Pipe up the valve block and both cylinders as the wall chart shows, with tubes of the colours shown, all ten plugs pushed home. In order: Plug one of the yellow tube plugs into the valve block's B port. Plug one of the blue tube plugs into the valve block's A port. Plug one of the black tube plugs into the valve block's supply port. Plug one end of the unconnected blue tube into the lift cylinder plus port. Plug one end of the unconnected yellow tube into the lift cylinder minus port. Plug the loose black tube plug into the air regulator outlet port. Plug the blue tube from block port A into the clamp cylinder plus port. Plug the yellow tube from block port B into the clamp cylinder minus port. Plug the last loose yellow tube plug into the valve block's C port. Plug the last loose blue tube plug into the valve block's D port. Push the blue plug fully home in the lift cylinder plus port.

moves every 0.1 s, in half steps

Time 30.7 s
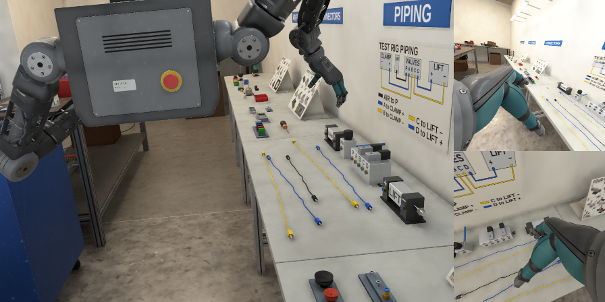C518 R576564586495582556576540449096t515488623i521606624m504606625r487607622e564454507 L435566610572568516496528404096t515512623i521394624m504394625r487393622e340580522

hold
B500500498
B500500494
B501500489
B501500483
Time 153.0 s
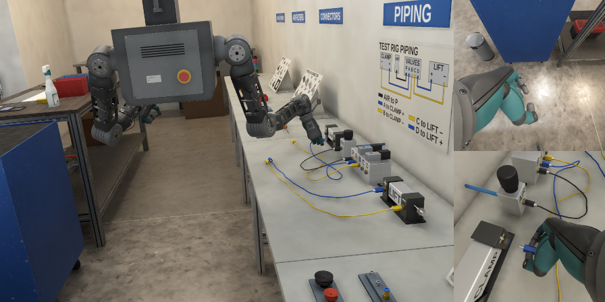C518 R601651718539581544503547412003t517533607i518558607m506545562r490544555e525605649 L398613752529580553584453526013t517473606i517433608m506456574r490459566e364602664

R523512500
R514508501500500500500
hold
R500500500
hold
R503498500500502500500
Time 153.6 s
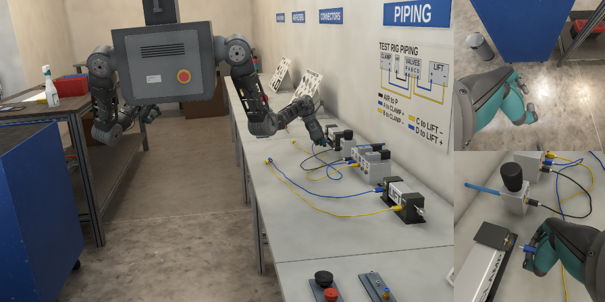C518 R604652719539581544503547412003t517533607i518558607m506545562r490544555e527604651 L398613752529580553584453526013t517473606i517433608m506456574r490459566e364602665

R511496498500504497500
R517494498500506497500
R517496498
R511498498
R506500499
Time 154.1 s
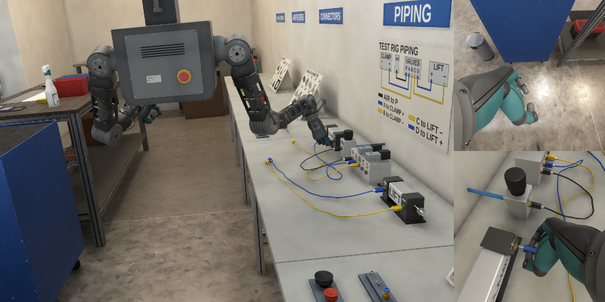C518 R608651718541581543501546411003t517533607i518558607m506545562r490544555e529603652 L398613752529580553584453526013t517473606i517433608m506456574r490459566e364602665

R503502500
R502504501
R502504501
R502504501
R503504500
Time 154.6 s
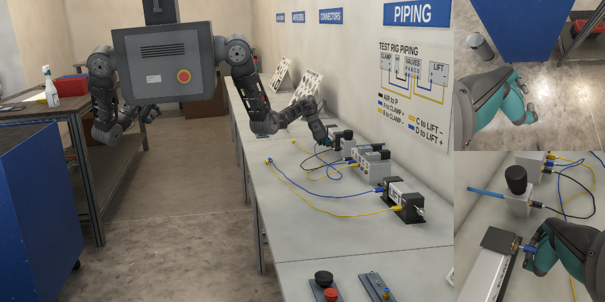C518 R608652718541581543501546411003t517533607i518558607m506545562r490544555e529603653 L398613752529580553584453526013t517473606i517433608m506456574r490459566e364602665

hold
R503500500
R506498499
R506496499t502509495
R506496499t502508495i502492497
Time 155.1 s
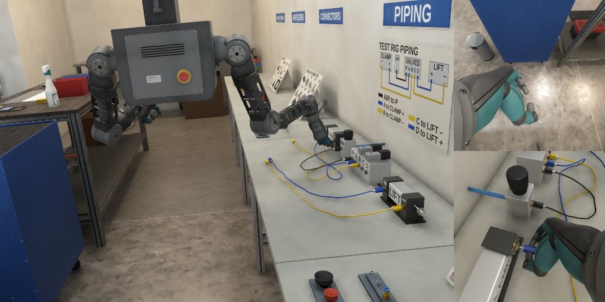C518 R609652718541581543501546411003t517533606i518558607m506545562r490544555e529603653 L398613752529580553584453526013t517473606i517433608m506456574r490459566e364602665

Rt502510495i502491496
Rt502512494i502488494
Rt502513493i502486493
R504498501t503515492i503485492
R510498503
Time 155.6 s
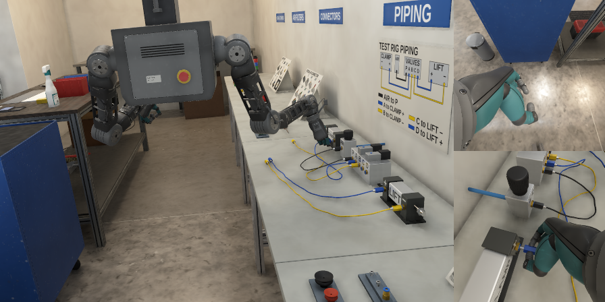C518 R609652718541581543501546411003t516533606i518558608m506545562r490544555e530603653 L398613752529580553584453526013t517473606i517433608m506456574r490459566e364602665

R516496505t503517491i503484491
R521492506t503518489i504482489
R522490507
R525488507
R528486506
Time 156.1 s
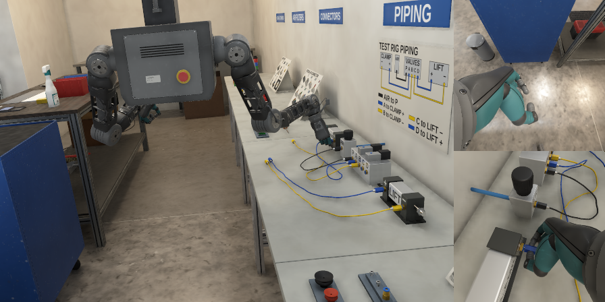C518 R611652719541581542500546411002t516534606i518558608m506545562r490544555e532602655 L397613752529580553584453526013t517473606i517433608m506456574r490459566e364602664

R528484506
R528484506
R528486503
R529490502
R526488502
